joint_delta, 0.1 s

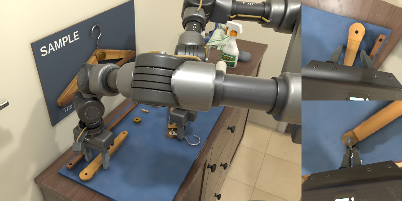R joints 97 -8 -111 96 -68 5 25, 432 39 31, 0 0 -100, -20 -98 0, 7. L joints 98 13 -127 59 -62 25 37, 657 233 32, 0 0 -100, 98 -21 0, 55. Torso joints 681. Camera 327 781 675, 23 -80 -56, -96 -27 0

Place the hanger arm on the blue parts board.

R497499498498502498499493 L482502526484482481481500 T503
